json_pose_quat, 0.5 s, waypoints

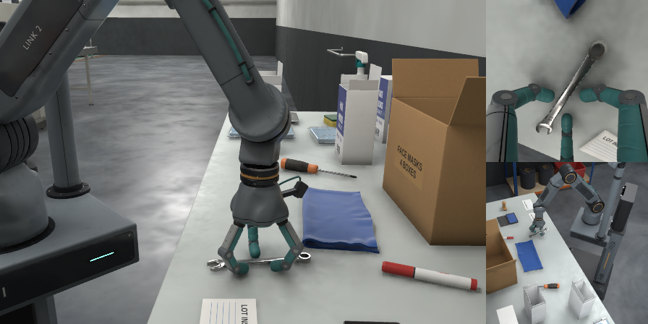R 402 286 0, 0 0 -100, 82 -58 0, 42, tips 0 -29 132, 25 14 132, -25 14 133. Camera 850 -160 380, -70 65 -30, 68 74 0
{"arm": {"position": [0.402, 0.286, 0.000], "rotation": [0.001, 0.888, 0.460, -0.001], "gripper": 0.042, "thumb": [0.000, -0.029, 0.132], "index": [0.025, 0.014, 0.132], "middle": [-0.025, 0.014, 0.133]}}

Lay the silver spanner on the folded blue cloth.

{"arm": {"position": [0.402, 0.286, -0.002], "rotation": [0.000, 0.886, 0.464, 0.000], "gripper": 0.032, "thumb": [0.000, -0.023, 0.132], "index": [0.021, 0.012, 0.132], "middle": [-0.021, 0.012, 0.132]}}
